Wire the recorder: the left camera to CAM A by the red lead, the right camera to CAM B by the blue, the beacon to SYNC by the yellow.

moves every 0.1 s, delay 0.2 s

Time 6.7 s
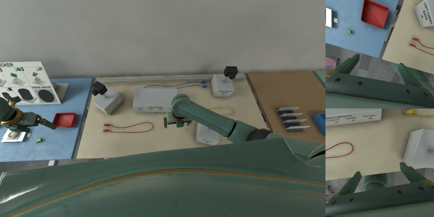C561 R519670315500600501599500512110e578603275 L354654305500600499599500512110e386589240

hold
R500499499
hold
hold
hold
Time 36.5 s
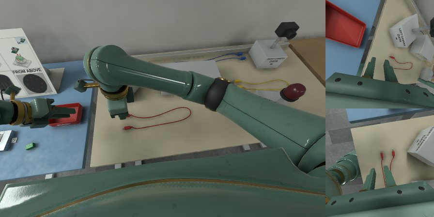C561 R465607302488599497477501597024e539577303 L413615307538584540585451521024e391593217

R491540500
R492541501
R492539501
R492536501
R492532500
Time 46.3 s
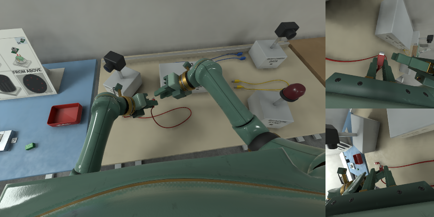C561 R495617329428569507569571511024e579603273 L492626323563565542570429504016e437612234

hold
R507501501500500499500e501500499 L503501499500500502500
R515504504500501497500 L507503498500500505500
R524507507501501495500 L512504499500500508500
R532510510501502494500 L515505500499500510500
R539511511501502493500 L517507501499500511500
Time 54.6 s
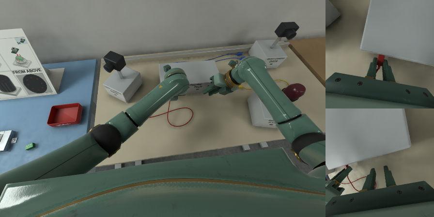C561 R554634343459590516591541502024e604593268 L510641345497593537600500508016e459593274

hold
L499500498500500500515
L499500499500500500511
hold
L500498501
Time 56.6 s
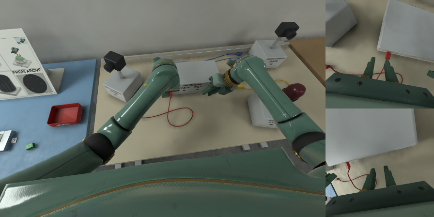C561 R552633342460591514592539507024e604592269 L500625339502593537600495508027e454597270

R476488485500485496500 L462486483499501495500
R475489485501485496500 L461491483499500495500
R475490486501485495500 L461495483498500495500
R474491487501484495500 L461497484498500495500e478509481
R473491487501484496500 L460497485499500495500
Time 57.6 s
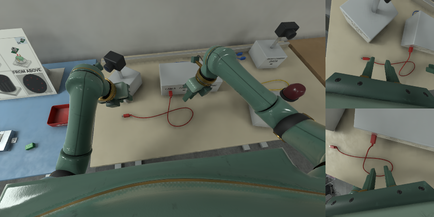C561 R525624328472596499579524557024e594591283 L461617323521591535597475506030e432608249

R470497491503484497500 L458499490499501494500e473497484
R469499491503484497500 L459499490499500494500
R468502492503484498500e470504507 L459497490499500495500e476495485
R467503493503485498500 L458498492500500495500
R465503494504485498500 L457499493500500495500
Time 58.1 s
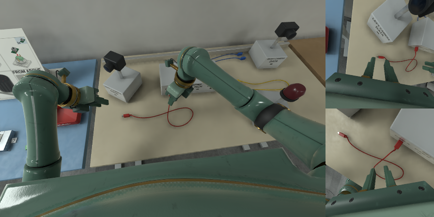C561 R509623324479598496561516578024e582591291 L439616318531589533594465506026e417607240

R464502495504485498500 L457499493499500495500e480493490
R464501496504484498500 L457499494499500494500
R463501497504484499500e464499503 L459500495500500495500
R463501498504485499500 L463499495500500496500
R462502497504484499500 L471499497500500497500
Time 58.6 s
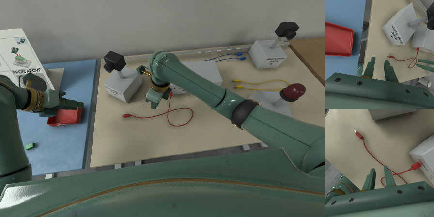C561 R490625321484599497536508593024e564591294 L416615314540585533589455506026e406604234

R462504495504484499500 L480499500500500497500e493496502
R462507496504484500500 L490500501
R462509496503484501500
R464512497503484501500
R465515496502485501500
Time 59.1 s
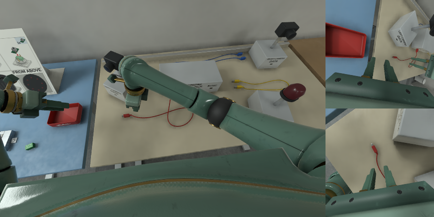C561 R470627320486599499508502600024e545589294 L405615314545583533587451505026e401601233

R473522497501488501500
R482527498501492501500
R490524498501495501500
R495517499500497501500
R498509500
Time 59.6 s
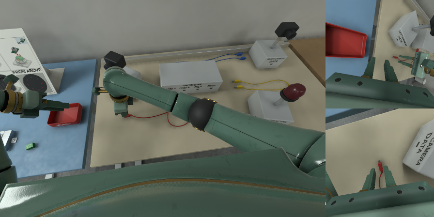C561 R457637318486599498486500599024e531586291 L405615314545583533587451505026e401601233

R500503500
R501500500501500500500
hold
R500501500
R498505500
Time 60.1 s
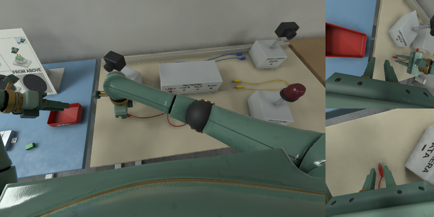C561 R455641318486599498483500599024e529586290 L405615314545583533587451505026e401601233

R496509499
R495511498
R496512498
hold
R500502499
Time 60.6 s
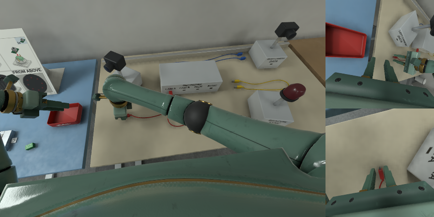C561 R454646318486599498484500599024e527586289 L405615314545583533587451505026e401601233

hold
R500500500
R500499500500500500476
R500499500
hold
hold
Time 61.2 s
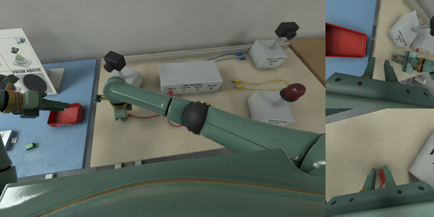C561 R453647318486599498484500599011e526586289 L405615314545583533587451505026e401601233

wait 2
R500492498498503500500
R501485497497506500500
R503483497496509499500
R505484497495512499500
R506486498493514500500
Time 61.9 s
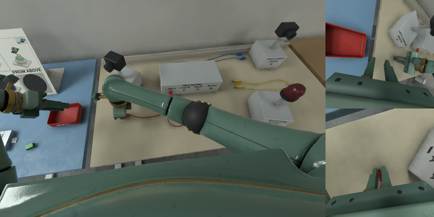C561 R453644317486599497488502599011e527586289 L405615314545583533587451505026e401601233

R506488498492515500500
R506490498493515500500
R505491498493515501500
R506492499493516501500
R506492498493516502500
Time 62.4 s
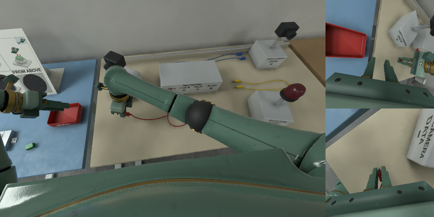C561 R456637316485598490510512599011e529586290 L405615314545583533587451505026e401601233

R506493499493516502500
R505493499493515503500
R506493499494515503500
R506493498494515503500 L501499499
R506494499494516503500 L507500499
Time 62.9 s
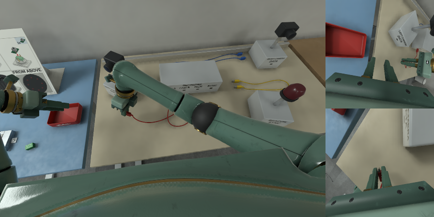C561 R459633316476596482540526588011e534589290 L405615314545583533587451505026e401601233

R505494499494516504500 L514501499500501499500
R506494500495516505500 L521502500501501497500
R506494499495515505500 L527502501501501496500e515508500
R506495500495515505500e511511490 L533502501501502496500
R505496500495515505500 L536502500501502496500
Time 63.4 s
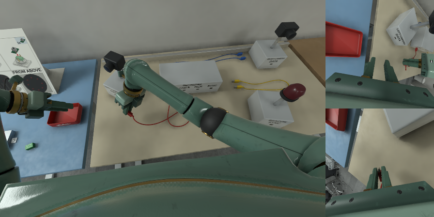C561 R462630315464592481561538570011e541594288 L410616313546582533586450505026e403602232

R506496501496516505500 L537503500501502495500e522509500
R507496501496516506500 L537503501501502495500
R507496501497516506500 L537504500501502495500
R507496502497516506500 L537505499501502495500e527509498
R507496502497516506500 L536504498501502496500
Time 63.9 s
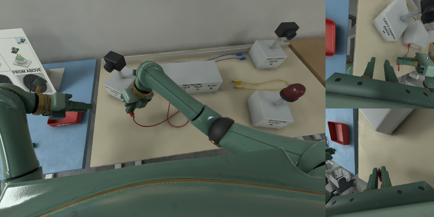C561 R465627316451586486573549547011e548599282 L429617314554578532582443501026e413607233

R508497503498516506500 L536503499501502496500
R508498504498516506500 L537503499501502495500e529506498
R509498505499516507500 L539504499501502495500
R509498505499516507500 L538503499501502496500
R509498505499516506500 L537502499501502496500e530503497
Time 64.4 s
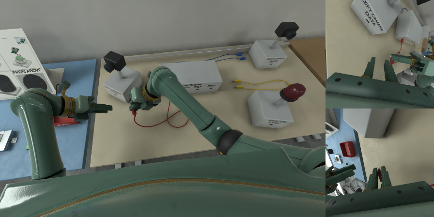C561 R469626317439580498578559521011e554605274 L448620314561572531577436497026e427611232

R508498505500515506500 L534502499501501495500
R508498505500513506500 L531503500501501496500
R507499504500511505500 L525502501501501497500
R505499503501508503500 L517500502501501498500e515499501
R502500501501504501500 L508500501
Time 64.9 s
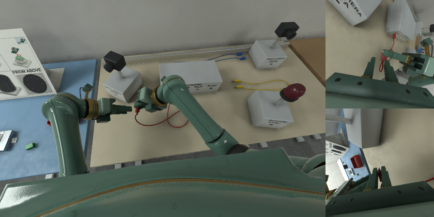C561 R473625320432572515573569500011e558609264 L467621314568567531572430494026e442612230

L503500500
hold
hold
R500499500 L503502500
L506505501e499501498
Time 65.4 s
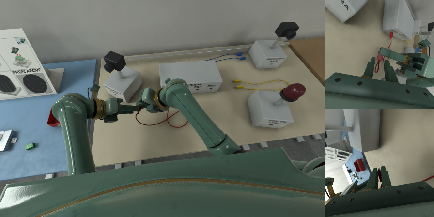C561 R474625321432570521571570495011e559610260 L472622314569565531570429492026e446612230

L508507502e497501497
L508508501500499499500e498500496
L507507501e499500495
L506506501
L503504501e498500498
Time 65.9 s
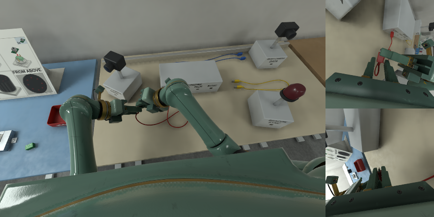C561 R474625321432570521571570495011e559610260 L475625315570565531570429493026e446612229

L501501500501500500500
hold
hold
hold
L500500500500500500474
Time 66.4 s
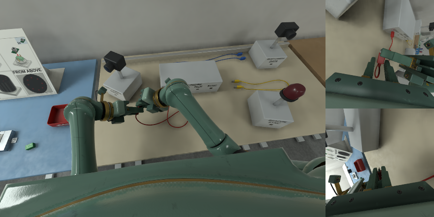C561 R474625321432570521571570495011e559610260 L477626315569565532570429492026e445612228

hold
hold
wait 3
R500499499500500500514
R500499499500500500513
hold
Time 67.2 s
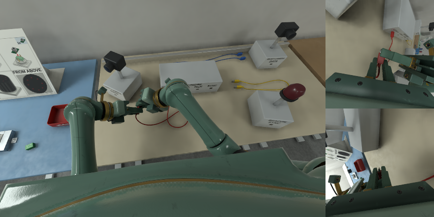C561 R474625321432570521571570495011e559610260 L477626315570564532570429492016e445612228

R500500500
R504497500
R510490500
R515485500
R517484500
R513488499e506500501 L499500500500500501500
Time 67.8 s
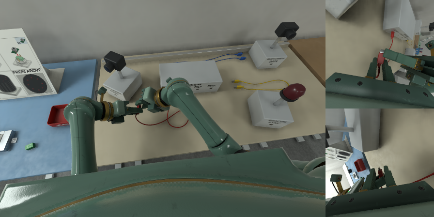C561 R476623321432570521571570495024e561610261 L477627315569565532570429492016e446612228

R506494499 L496500501500501503500
L491500501500503505500
L487501501500505507500
R500500500 L485502502500505509500
L484502502500506511500
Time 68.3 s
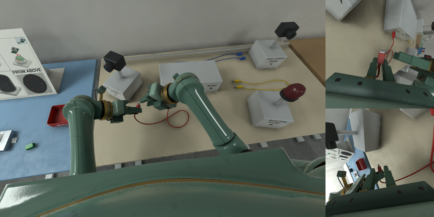C561 R481618321432570521571570495024e563609261 L475626315568566531572431492016e443612230

R500500500500501500500 L482502502500506511500
R499501499500502499500 L480502502501506511500e485498510
R497504498500503497500 L480502501501506511500
R497506496499505496500 L481502502502506511500
R497507496499507495500 L481502502502506510500
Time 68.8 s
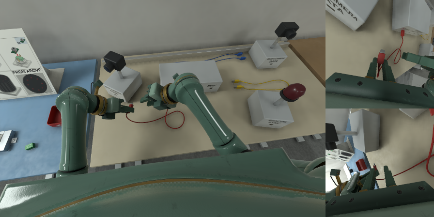C561 R481618321432571522571570494024e563610261 L465628316557579525582446483016e434611235

R496507496499508495500 L481501502503506510500
R496507497500508494500 L481501503503506510500e491498505
R496508496499508494500 L481501504503505511500
R496508496499508494500 L482502505504505511500
R496508497499508494500 L483503505504505510500
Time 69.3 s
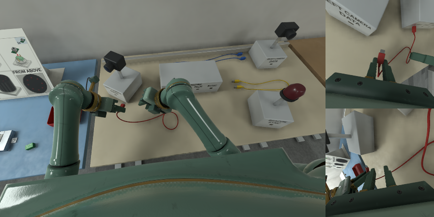C561 R479622319442576528576563484024e558610257 L455629318543587523588463471016e427610239

R496508497499508495500 L483505504504506509500
R496508497499508495500 L484505505505506509500
R496508496498508494500e488499497 L483506506505505510500
R496508496498508494500e493498504 L482507507505505510500
R496509497498508495500e496498507 L482509510505505508500
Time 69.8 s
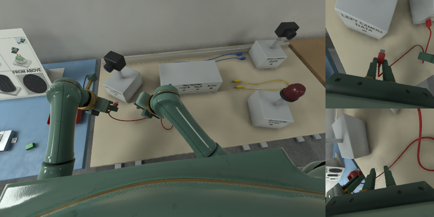C561 R477626318455582534578555471024e550610254 L446631321530592526590482460016e423609240

R497509497498508495500e497498508 L482512513505504507500
R497508496498507495500e495498507 L485514518504502505500
R497508495498507495500e493498505 L492514524
R497506496498506496500e493498504 L498511525
R498505498498505497500e495498504 L501508520
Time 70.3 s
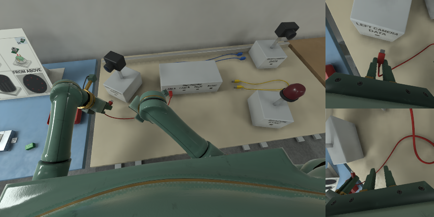C561 R475631316468588536578546458024e547609257 L437637327519593531588498452016e420608241

R499502498499503498500 L502505512501500500500
hold
hold
hold
hold
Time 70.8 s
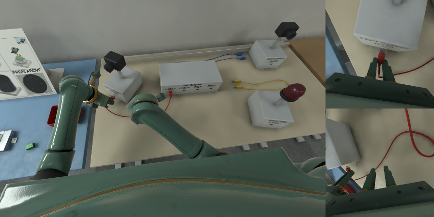C561 R474634315476590536577541451024e545609258 L436641336518593532588499452016e421607247

R500500500
hold
L500500501499500501500
L501500503498500502500
L502500504498500502500
L502500503499500502500
hold
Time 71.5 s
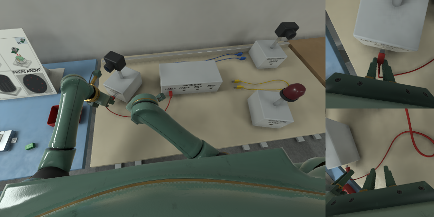C561 R474634315475590536577541451024e545609258 L437641337517594531588500452016e421606248

hold
hold
L501500501
hold
L501499501
L501499502
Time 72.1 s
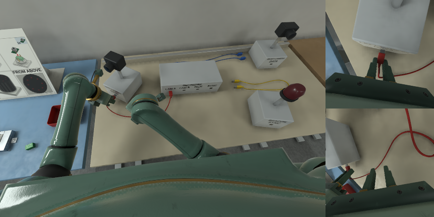C561 R474634315475590536577541451024e545609258 L437641337516594530588501452016e422606250

L501499504
L502499504
L502499503
L502499503500499500500
hold
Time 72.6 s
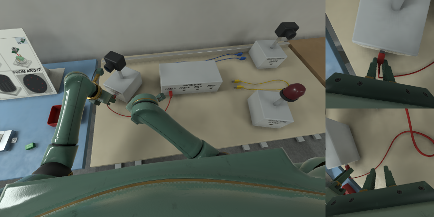C561 R474634315475590536577541451024e545609258 L438641338515594530588501452016e422606251

hold
L502499503
L503499504
L504499506
L504499506
L504499506
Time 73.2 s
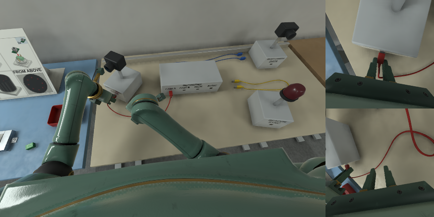C561 R474634315475590536577541451024e545609258 L438641339515595529588501453016e423606252

L503499505
L503500505
hold
hold
L501500503
L500500500
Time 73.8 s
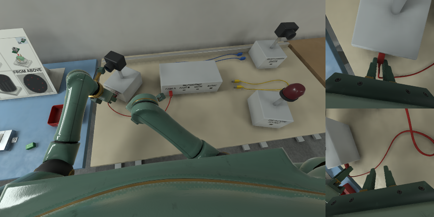C561 R474633315475590536577541451024e545609258 L438641340515595529588501453016e423605254

L500500498
L500500497
L500500497
hold
hold
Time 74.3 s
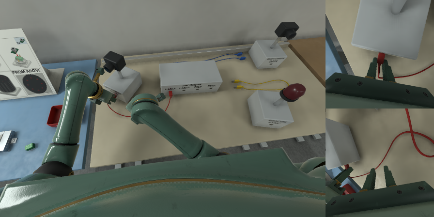C561 R474634314475590536577541451024e545609258 L438641339515594530588501453016e423606251

R504494501501499499500 L500499498500501500515
R509487503501497497500 L500499499500501500510
R516481505502496495500e501499504
R521477508503494494500
R525473511504493493500 L500496500
R526471513504493492500 L500490500
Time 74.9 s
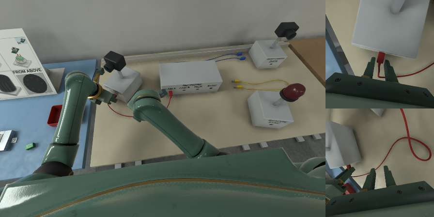C561 R478629316477590537580539454024e545609259 L438641339515594530588501452026e423606252

R527470513505493491500e498498510 L500483499
R529470513505493491500 L501478499
R531469515506494492500 L501475500e505498509
R531468516506493492500e496496510 L500472499499501501500
R530470517506493492500 L499472498
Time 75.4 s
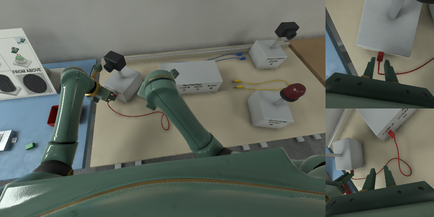C561 R492614322485589542590530469024e545608262 L438634339516594530588501452026e423605253

R529472519507494492500 L498472498499502501500
R529473520507494492500 L498472497498503501500
R531474520507494493504 L497471498498504501500
R532477520507494493500 L497472498498504500500e487488515
R532478521508494493500 L497472498498503500500e474484515
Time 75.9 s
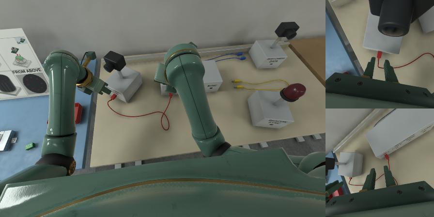C561 R508598332491586551596520483024e543605267 L438620338515595528586501450026e424603259

R531478521508493494497 L498472499498503501500e464478515
R531479522508494495500 L497472499498503501500
R531479523509494495500 L496471499498503500500e461470514
R531480523509494495500 L495471499498503500500e461466514
R530480523508495496500 L493472500498503500500e465465512
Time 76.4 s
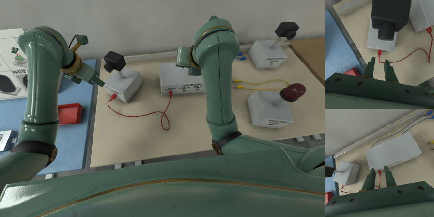C561 R524587343493579561599511497025e553603277 L436605337515596525583501445026e411594267

R528479523508495497500 L492473501498503500500
R528481523509495497500 L492475503498503500500e477467510
R527484522508495498500 L493477505498503500500e480468509
R521488517506496499500 L493482504499502500500
R514491512504498499500 L495487502e491484504
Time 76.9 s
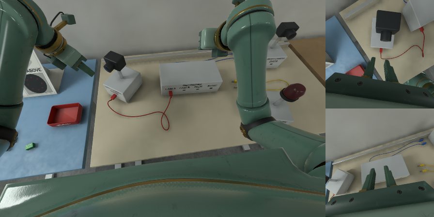C561 R540576356492569572600503508025e576596286 L433591338515597521580500440026e394577273

R507495506503499499500 L497493500
R502498502 L499497500500501500500
hold
hold
hold
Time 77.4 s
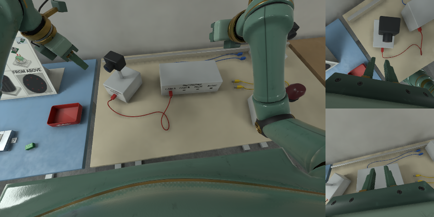C561 R547573362490564576599500513025e584593287 L430585339515597520579500438026e390569275

B501495495
B501485487
B502474478
B502465470
B502456463
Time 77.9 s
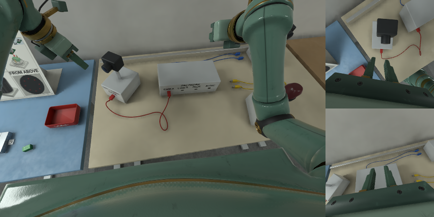C561 R547572362491564576599500512025e585593287 L431585340516597520579500438026e391569275

B503449458
B503443452
B503440449
B503438448
B503440450
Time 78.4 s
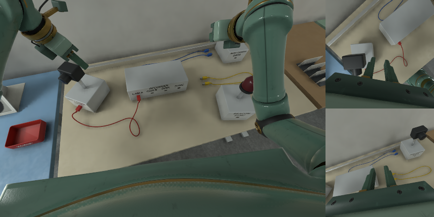C561 R547573361491564576599500512025e584593287 L431585339516597520579500438026e390569275

B503442451
B502447455
B502454461
B502462469
B502473477
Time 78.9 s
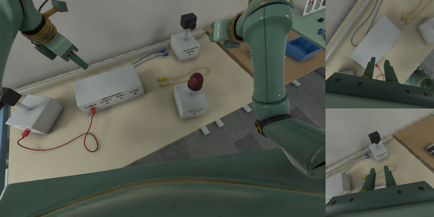C561 R546573361490564576599500513025e583593286 L430585339515597519579500438026e389569275

B502484486
B501493495
B502496499
B505494500
B509490501
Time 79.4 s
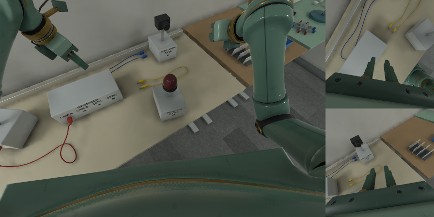C561 R546573361490564576599500513025e583593287 L430585339515597519579500438026e389569275

B512486501
B515483500
B518479500
B521475501
B523472501
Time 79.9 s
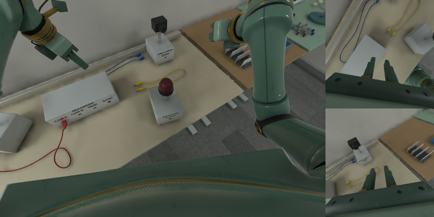C561 R546573362490564576599500512025e584593287 L431585339516597520579500438026e390569275

B525470500
B527468500
B528467500
B529465500
B529465501
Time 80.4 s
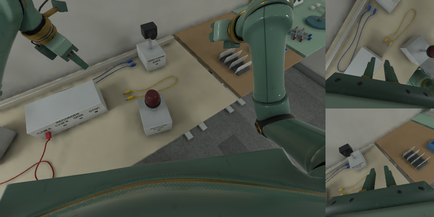C561 R546573362490564576599500512025e584593287 L431585340516597520579500438026e390569275

B529465501
B529465500
B528466500
B527467500
B525470500
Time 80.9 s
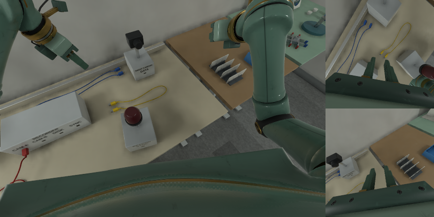C561 R546573361490564576599500512025e584593287 L431585339516597520579500438026e390569275

B523472501
B521476501
B519478500
B515482500
B512486500
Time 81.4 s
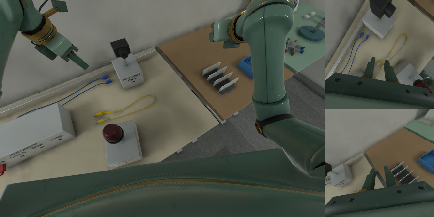C561 R546573361490564576599500512025e584593287 L430585339515597520579500438026e390569275

B509489500
B505493500
hold
hold
hold
